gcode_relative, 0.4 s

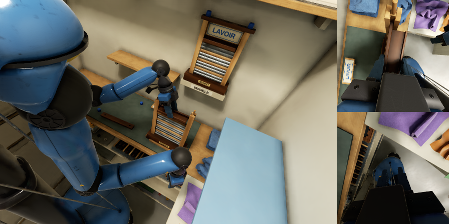R 320 -385 981, 0 0 -100, -58 -82 0, 26. L 504 -191 1161, 11 -40 -91, -96 -28 0, 43. Base. Camera 39 -481 1696, 59 40 -70, 67 -73 15

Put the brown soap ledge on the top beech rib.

T2 G91 G1 X-0.4 Y-0.2 Z-33.6 A2.1 B0.4 C-0.1 S32.8
